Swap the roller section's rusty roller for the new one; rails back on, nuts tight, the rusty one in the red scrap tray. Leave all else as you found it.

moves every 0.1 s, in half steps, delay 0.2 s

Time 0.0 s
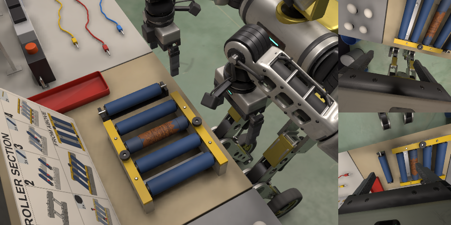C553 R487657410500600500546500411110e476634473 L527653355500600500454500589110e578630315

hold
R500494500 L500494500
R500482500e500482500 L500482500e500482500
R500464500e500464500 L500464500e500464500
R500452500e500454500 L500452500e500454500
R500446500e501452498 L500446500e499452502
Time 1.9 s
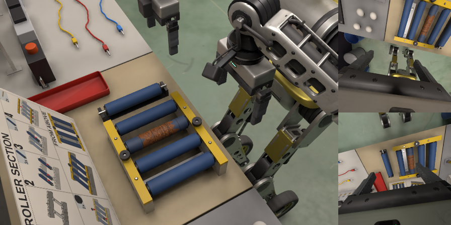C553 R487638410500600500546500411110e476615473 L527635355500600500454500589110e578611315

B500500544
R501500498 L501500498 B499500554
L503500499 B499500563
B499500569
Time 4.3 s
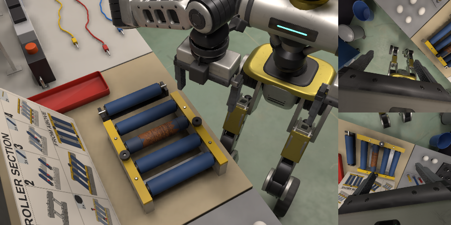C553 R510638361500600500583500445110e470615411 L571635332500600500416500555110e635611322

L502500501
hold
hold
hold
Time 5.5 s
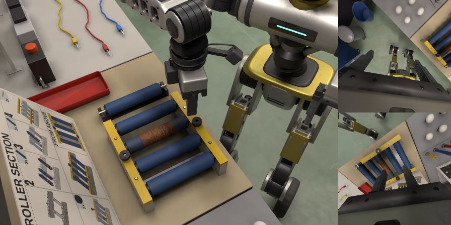C553 R502643361500600500517500401043e468604423 L571635332500600500417500555110e635611322

R461522498500604500500e495498515 L451526540500596500473e473454513
R462522497500604500500 L446528545500604500500e457474505
R463522497499606502500 L445528544500606500500e442500496
R463522497499606502500 L445528544500606500500e433514491
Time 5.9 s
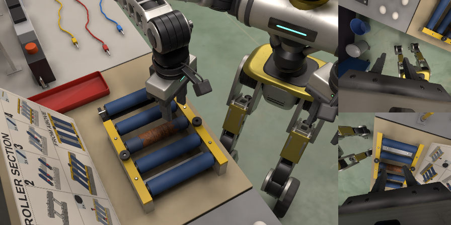C553 R493649360500600500434500425043e466604426 L564639338500600500451500587044e631605324

R463522497500606500500 L445528544502606501500e432520493
R463522497500606500500 L446530547502608501500e431522495
R463522497500606500500 L445530544499608502500e428524500
R462522499500604500500 L445528544499606502500e428524505
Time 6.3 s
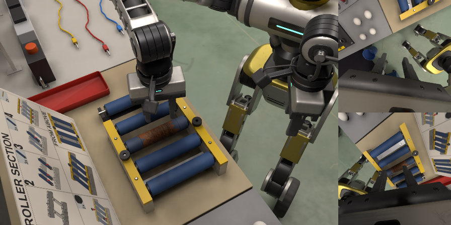C553 R485653359500600500400500494043e465603429 L552645348501600500528500596044e617607323

R462522499499604502500 L445528544500606500500e428526509
R463520497499606502500 L446528545500606500500e429526512
R463522497500606500500 L446530545500606500500e430526514
R463524497500606500500 L444530546502606501500e432526520
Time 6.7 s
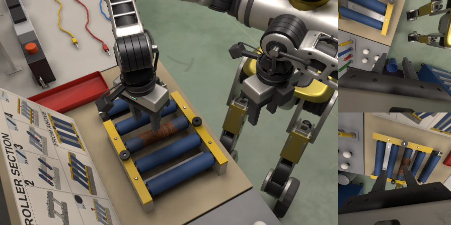C553 R478658359500600500419500559043e465603430 L542650356500600500583500556044e602612323

R464526500500606500500 L444530546502606501500e434526525
R465524498500606500500 L446530545499608502500e438526530
R467524499500604500500 L447530543499608502500e442526531
R467528499500604500500 L447532543500606500500e444526532
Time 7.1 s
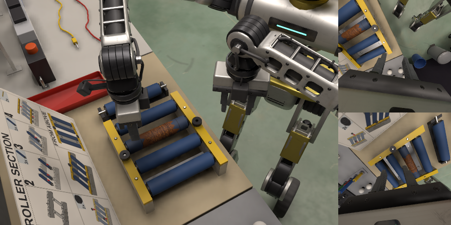C553 R469663359500600500495500600043e465603430 L528658367501600500595499470044e586618328

R467530499500598500500e493514496 L448534541502606501500e447524534
R471536499500584500500e489526495 L448538541501606503500e453524537
R483538498502550501500 L452542539499598502500
R494534499500518500500 L459542533500584500500
